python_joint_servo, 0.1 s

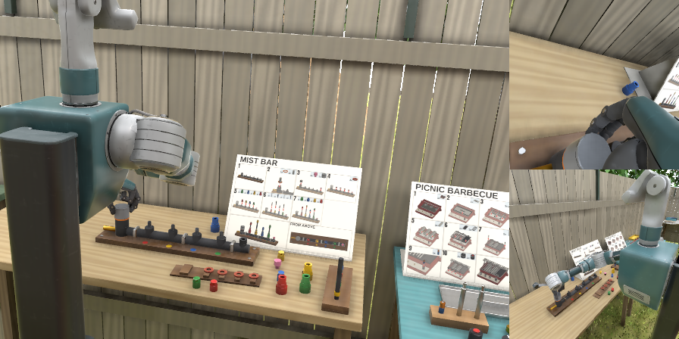R joints 65 -8 -89 72 32 -105 117, 526 159 107, 0 0 -100, 77 -64 0, 40, tips 15 17 124, 23 73 125, 6 72 125, -10 43 56, -22 42 51. Torso joints 820. Base. Camera -869 -568 745, 93 20 -30, 22 -97 5
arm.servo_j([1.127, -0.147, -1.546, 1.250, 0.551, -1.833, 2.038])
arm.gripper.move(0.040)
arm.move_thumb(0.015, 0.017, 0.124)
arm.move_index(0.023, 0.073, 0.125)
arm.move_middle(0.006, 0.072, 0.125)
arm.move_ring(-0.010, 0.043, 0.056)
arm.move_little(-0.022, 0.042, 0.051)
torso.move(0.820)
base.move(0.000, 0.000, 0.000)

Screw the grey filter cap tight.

arm.servo_j([1.127, -0.154, -1.546, 1.242, 0.553, -1.830, 2.035])
arm.gripper.move(0.041)
arm.move_thumb(0.015, 0.016, 0.124)
arm.move_index(0.023, 0.074, 0.125)
arm.move_middle(0.006, 0.073, 0.125)
arm.move_ring(-0.011, 0.043, 0.056)
arm.move_little(-0.021, 0.041, 0.051)
